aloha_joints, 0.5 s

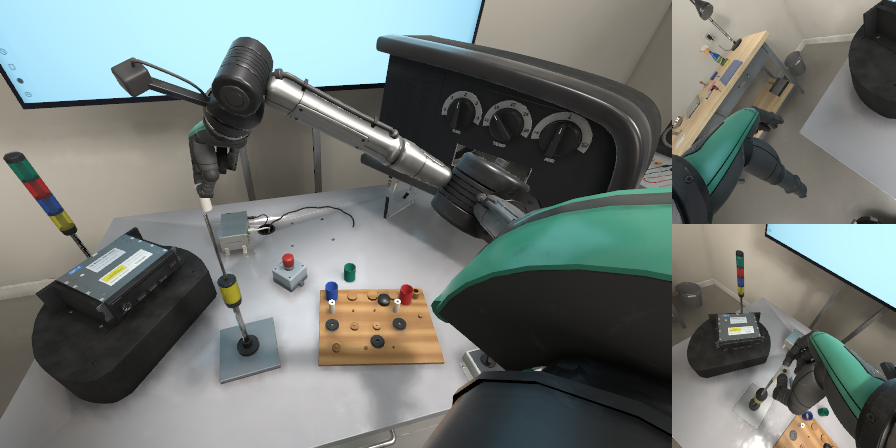R joints 61 51 -44 114 55 -87 67, 513 -172 1231, 7 30 -95, 97 -24 -1, 5, tips 18 32 106, 18 59 108, 6 45 64, -10 42 58, -21 41 53. L joints 6 14 -5 119 -9 -96 39, 449 280 1018, -1 0 -100, -82 -57 1, 96, tips 15 12 123, 21 -106 124, 4 -106 125, -13 -107 122, -28 -104 102. Torso joints 415. Base. Head -42 38. Camera 67 -58 1487, 58 -53 -62, -67 -74 0
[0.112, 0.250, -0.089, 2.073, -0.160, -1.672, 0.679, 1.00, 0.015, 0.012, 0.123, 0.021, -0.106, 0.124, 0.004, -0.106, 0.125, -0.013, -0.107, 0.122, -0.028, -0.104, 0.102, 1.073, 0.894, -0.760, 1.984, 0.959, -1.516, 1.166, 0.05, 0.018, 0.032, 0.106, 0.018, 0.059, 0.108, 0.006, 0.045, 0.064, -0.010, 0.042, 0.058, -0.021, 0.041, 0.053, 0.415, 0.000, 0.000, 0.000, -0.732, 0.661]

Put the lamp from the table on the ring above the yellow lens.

[0.112, 0.251, -0.088, 2.072, -0.159, -1.671, 0.679, 1.00, 0.015, 0.012, 0.123, 0.021, -0.106, 0.124, 0.004, -0.106, 0.125, -0.013, -0.107, 0.122, -0.028, -0.104, 0.102, 1.026, 0.890, -0.784, 1.986, 0.911, -1.470, 1.180, 0.00, 0.018, 0.033, 0.105, 0.019, 0.054, 0.106, 0.006, 0.045, 0.064, -0.010, 0.041, 0.058, -0.021, 0.041, 0.052, 0.415, 0.000, 0.000, 0.000, -0.732, 0.661]
